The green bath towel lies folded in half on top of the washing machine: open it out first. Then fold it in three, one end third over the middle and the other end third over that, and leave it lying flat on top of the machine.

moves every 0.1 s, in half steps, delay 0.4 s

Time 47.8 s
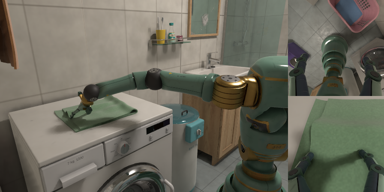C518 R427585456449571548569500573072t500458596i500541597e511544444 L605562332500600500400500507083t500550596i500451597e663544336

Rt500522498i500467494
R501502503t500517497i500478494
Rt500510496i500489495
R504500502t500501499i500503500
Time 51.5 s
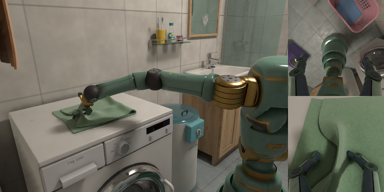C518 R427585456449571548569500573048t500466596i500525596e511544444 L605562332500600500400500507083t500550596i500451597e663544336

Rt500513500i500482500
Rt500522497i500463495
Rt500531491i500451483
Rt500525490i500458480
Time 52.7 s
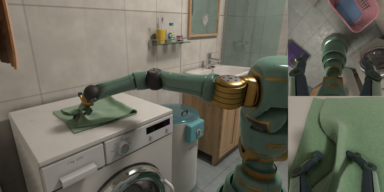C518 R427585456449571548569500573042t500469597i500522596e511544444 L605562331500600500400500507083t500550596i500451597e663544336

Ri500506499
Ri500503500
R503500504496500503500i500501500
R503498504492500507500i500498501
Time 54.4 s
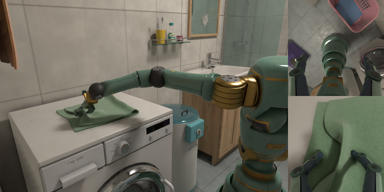C518 R429584458443571542568512572040t500476597i500526596e515543450 L605562332500600500400500507083t500550596i500451597e663544336

Rt500512497i500483496
Rt500503500i500497500
Rt500496500i500503501
Rt500493501
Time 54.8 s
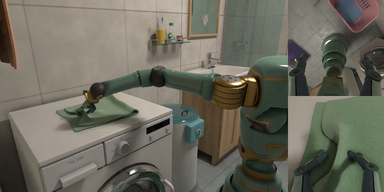C518 R430584459443571542568512572031t500480597i500522596e516543450 L605562332500600500400500507083t500550596i500451597e663544336

Ri500506502
Ri500505501
Rt500501500i500502501
Rt500504500i500494499
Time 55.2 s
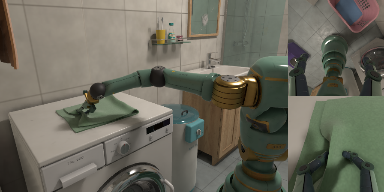C518 R429584459443571542568512572024t500482596i500516596e516543450 L605562332500600500400500507083t500550596i500451597e663544336

Rt500502500i500498500
R501498503t500505499i500491498
R501496503t500501501i500500501
Rt500506498i500491497
Rt500500501i500502501
Rt500502501i500500501
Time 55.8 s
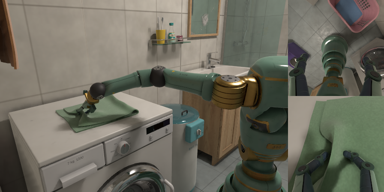C518 R430584459443571542568512572021t500483596i500515596e516543450 L605562332500600500400500507083t500550596i500451597e663544336

Rt500502500i500498500
Rt500502500i500499501
Rt500505498i500493498
Rt500511496i500485493
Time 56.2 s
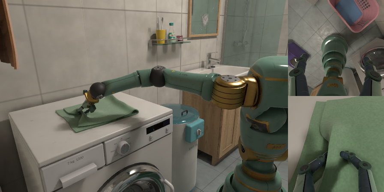C518 R429584459443571542568512572013t500487596i500511596e516543450 L605562332500600500400500507083t500550596i500451597e663544336

Rt500515493i500479488
Rt500514493i500480488
Rt500518489i500474481
Rt500519488i500472479
Rt500522484i500468473
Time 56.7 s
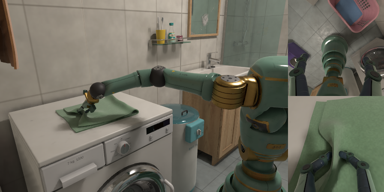C518 R429584459443571542568512572005t500492595i500508595e516543450 L605562332500600500400500507083t500550596i500451597e663544336

Rt500523484i500468472
Rt500523483
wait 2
R500498500503500499500
R500500500507500495500
R502502501511500490500
R502504501513500486500
R502506501512500488500
R501504503509500491500
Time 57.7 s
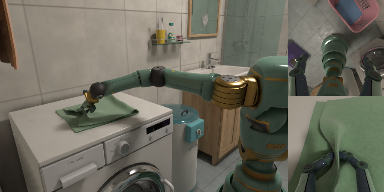C518 R429584459443570543568511572002t500494594i500507595e515543450 L605562332500600500400500507083t500550596i500451597e663544336

R501502503507500495500
Rt500522484
R502500501
R501500498
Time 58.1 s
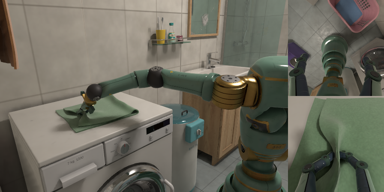C518 R429585459450571550569498573002t500494594i500507595e512543446 L605562331500600500400500507083t500550596i500451597e663544336

R499500493498498499500
R497500488
R496500485500496500500
R495500482500494500500
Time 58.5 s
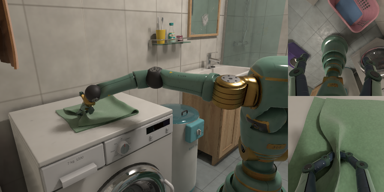C518 R429585458451570551569495572002t500494594i500507595e512543445 L605562332500600500400500507083t500550596i500451597e663544336

R493500479500494500500
R493500479499494502500
R493500479
R493500481500496500500
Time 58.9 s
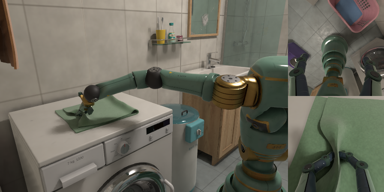C518 R428585456450571551567494574002t500494594i500507595e511543443 L605562332500600500400500507083t500550596i500451597e663544336

R494500484500496500500
R497500488498496499500
R498500490i500468472
R500500496499498502500
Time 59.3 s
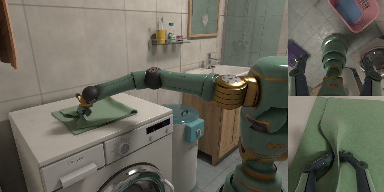C518 R426585451449570549565495576002t500494594i500507595e510543441 L605562332500600500400500507083t500550596i500451597e663544336

hold
hold
hold
R501500498
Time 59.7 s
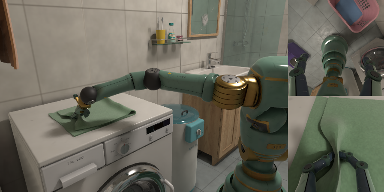C518 R426585449448571548563494577002t500494594i500507595e509543440 L605562332500600500400500507083t500550596i500451597e663544336

R500500496
R499500493
R497500488
R495500482501498503500
R494500480503498504500
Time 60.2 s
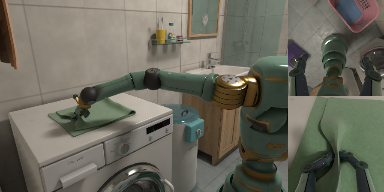C518 R425585449447570548563495577002t500494594i500507595e509543440 L605562332500600500400500507083t500550596i500451597e663544336

R493500477503500504500
R492500474503500504500
R490500471502498505500
R490500471502496505500
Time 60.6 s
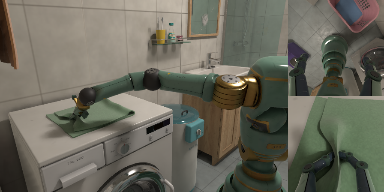C518 R424585446446569548563495578002t500494594i500507595e508543438 L605562332500600500400500507083t500550596i500451597e663544336

R490500471
R490500471503498504500
R490500471502496505500
R488500470502496505500
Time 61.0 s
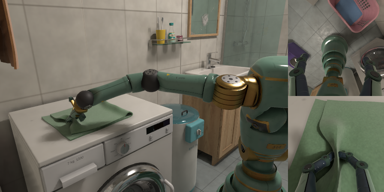C518 R422585440444567549562495578002t500494594i500507595e506544434 L605562332500600500400500507083t500550596i500451597e663544336

R490500471503496504500
R490500471503496504500
R489500472502496505500
R488500474502496505500
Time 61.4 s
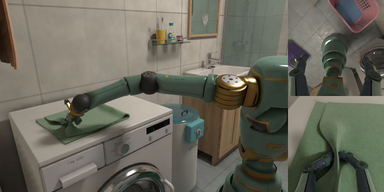C518 R420585434441564549561495579002t500494594i500507595e504545429 L605562332500600500400500507083t500550596i500451597e663544336

R489500477502496505500
R489500477503494504500
R489500481503494504500
R491500482
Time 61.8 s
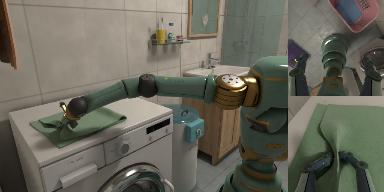C518 R417585428438561549559495581002t500494594i500507595e503546424 L605562332500600500400500507083t500550596i500451597e663544336

R494498486501496503500
R494500488
R496500494499498502500
hold
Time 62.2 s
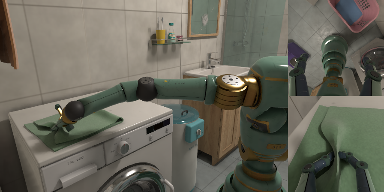C518 R415585424435559549557494582002t500494594i500507595e502548420 L605562332500600500400500507083t500550596i500451597e663544336

hold
hold
hold
R502490501
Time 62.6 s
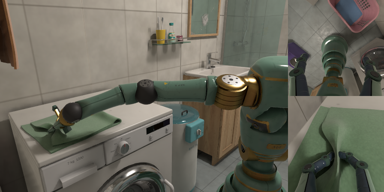C518 R413585422434558548555494583002t500494594i500507595e502549416 L605562332500600500400500507083t500550596i500451597e663544336

R504482502497498501500
R505472503495500497500
R510462507495500497500
R513454511495500497500
R514450513493500497500
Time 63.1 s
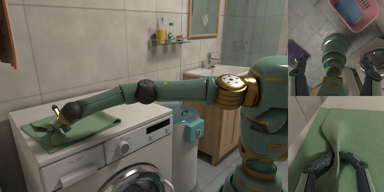C518 R413584422434558547555495583002t500494594i500506595e502548418 L605562331500600500400500507083t500550596i500451597e663544336

R515450519493500497500
R518452522495500497500
R521454526495500497500
R523456526493500497500
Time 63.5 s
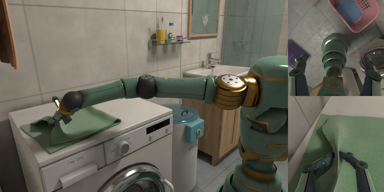C518 R414576423435561545555497584002t500494594i500506595e503546422 L605562332500600500400500507083t500550596i500451597e663544336

R526458528493500497500
R530460530495500497500e517490539
R530462530495500497500
R530466530495500497500
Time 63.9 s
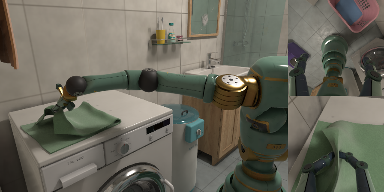C518 R418567427437565542555499583002t500494594i500506595e505541429 L605562332500600500400500507083t500550596i500451597e663544336

R532468531494500499500
R533470533494500499500
R532474535494500499500
R531476537496500500500
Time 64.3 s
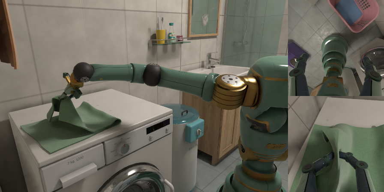C518 R424558434439569539555502583002t500494594i500506595e509538439 L605562332500600500400500507083t500550596i500451597e663544336

R533478538495500502500
R535480537494500504500
R537482538494500504500
R536484540494500504500e532508535
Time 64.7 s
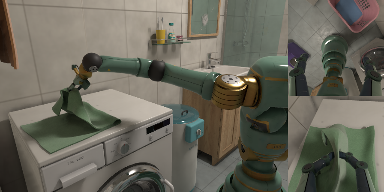C518 R431552441439570536555505583002t500494594i500506595e515535448 L605562332500600500400500507083t500550596i500451597e663544336

R536486540494502504500e531512533
R537488538494502504500e533512533
R537490538493502505500e534520532
R538494541493502505500e530534530
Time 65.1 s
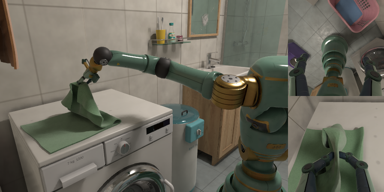C518 R438549449437570533555510583002t500493594i500506595e522536456 L605562332500600500400500507083t500550596i500451597e663544336

R536498540490500506500e522550524
R534500541490500506500e513568515
R535504539490502506500e504586502
R536508540490502506500e501588494
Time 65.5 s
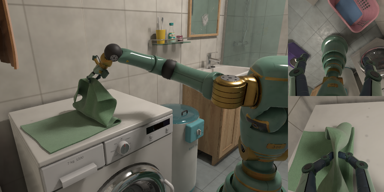C518 R445547456435570531556515582002t500493594i500506595e528538462 L605562332500600500400500507083t500550596i500451597e663544336

R536510540489502508500e502582487
R536510540489502510500t500523483e501570485
R534510536489502508500e502558483
R529510532490502506500e500546482
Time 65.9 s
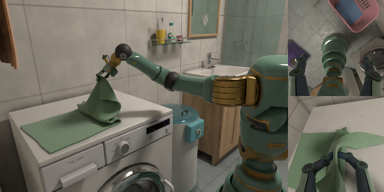C518 R453548465432568526555525580002t500493594i500506595e531557465 L605562332500600500400500507083t500550596i500451597e663544336

R524508525491500505500e500532487
R516506517494500504500e500522491
R509502509
R505500504
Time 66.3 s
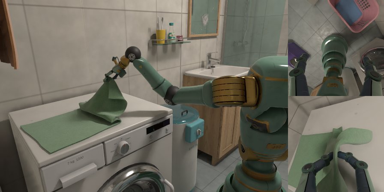C518 R459550472428566522554534577002t500493595i500506595e532568462 L605562332500600500400500507083t500550596i500451597e663544336

hold
R502498501
hold
hold
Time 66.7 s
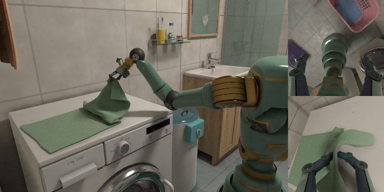C518 R462552475427565520554537576002t500493595i500506595e532573460 L605562332500600500400500507083t500550596i500451597e663544336

hold
hold
hold
hold
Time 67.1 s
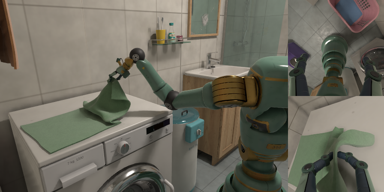C518 R462552474427565520554537576002t500493595i500506595e532573460 L605562332500600500400500507083t500550596i500451597e663544336

hold
hold
hold
hold
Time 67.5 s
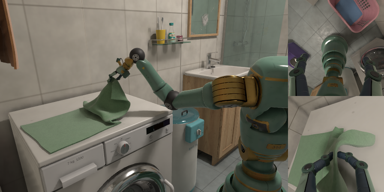C518 R462552474427565520554537576002t500493595i500506595e532573460 L605562332500600500400500507083t500550596i500451597e663544336

hold
hold
hold
hold
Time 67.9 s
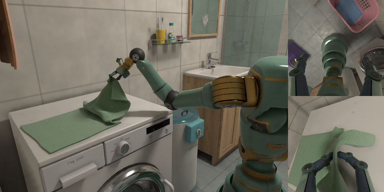C518 R462552474427565520554537576002t500493595i500506595e532573460 L605562332500600500400500507083t500550596i500451597e663544336

R502496501499500502500
R500486500e499488502 L501488503e499488502
R501472503e500472504 L503470504e500468504
R503458504e499460506 L503454504e501454507
R503450504e497452507 L503448504e498450508
